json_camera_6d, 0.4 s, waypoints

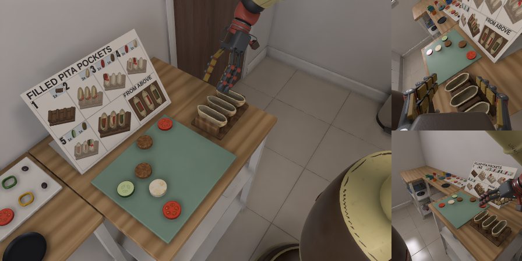R 61 -159 986, -42 87 25, -44 -44 78, 102. Camera 1635, 0 -63 -78
{"arm": {"position": [0.061, -0.159, 0.986], "rotation": [-0.792, -0.218, -0.571, -0.442, -0.440, 0.782], "gripper": 0.102}}

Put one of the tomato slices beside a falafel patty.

{"arm": {"position": [0.035, -0.145, 0.972], "rotation": [-0.914, -0.209, -0.348, -0.220, -0.467, 0.856], "gripper": 0.099}}
